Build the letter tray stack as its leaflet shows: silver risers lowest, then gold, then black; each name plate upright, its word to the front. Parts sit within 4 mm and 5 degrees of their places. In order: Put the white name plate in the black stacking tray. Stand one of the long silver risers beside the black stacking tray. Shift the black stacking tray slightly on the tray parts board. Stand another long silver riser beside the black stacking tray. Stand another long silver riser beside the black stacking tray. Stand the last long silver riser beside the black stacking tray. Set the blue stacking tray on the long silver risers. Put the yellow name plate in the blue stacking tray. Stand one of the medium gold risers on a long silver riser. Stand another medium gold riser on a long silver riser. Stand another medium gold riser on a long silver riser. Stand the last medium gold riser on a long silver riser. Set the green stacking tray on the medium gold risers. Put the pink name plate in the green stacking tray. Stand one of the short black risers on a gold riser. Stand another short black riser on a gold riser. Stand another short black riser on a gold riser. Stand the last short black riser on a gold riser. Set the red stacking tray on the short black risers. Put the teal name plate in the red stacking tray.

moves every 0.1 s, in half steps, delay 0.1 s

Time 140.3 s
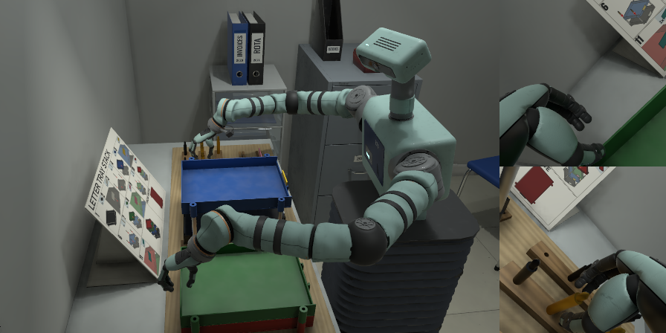C532 R463701584500600500401500487034t513516604i518562605m503562605e548663629 L466688420500600501599500513028t513481604i518440605m504441605e562638404

R503512500
R503504500
hold
hold
hold
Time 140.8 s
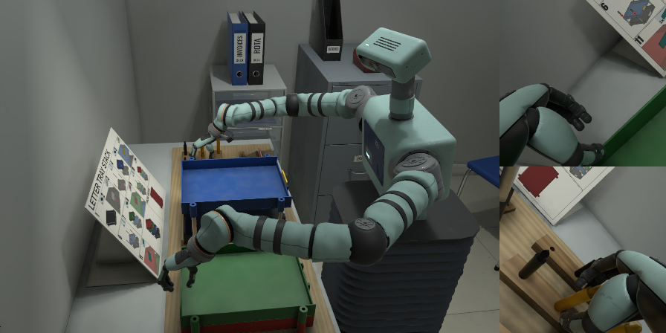C532 R463704584500600500401500487034t513516604i518562605m503562605e548664629 L466688420500600501599500513028t513481604i518440605m504441605e562638404

hold
R503496500
hold
R501496498
hold
R503496500
hold
Rt500503500i500498500m500497500
R503498500t500505500i500496500m500495500
R503500500i500496500
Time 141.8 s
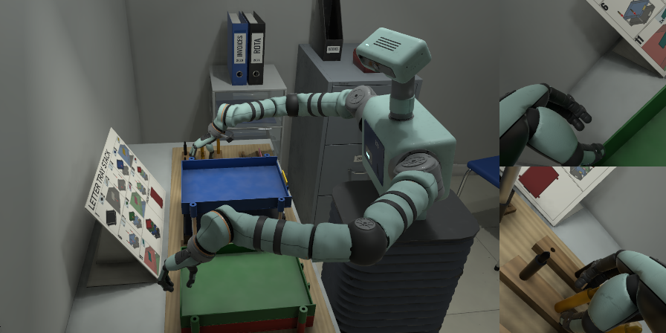C532 R463704584500600500401500487030t513518604i518560605m503560605e548664628 L466688420500600501599500513028t513481604i518440605m504441605e561638404

R503502500t500504500i500496500m500495500
Rt500504500i500496500m500495500
Ri500496500m500495500
Rt500503500i500496500m500495500
Rt500503500i500496500m500495500
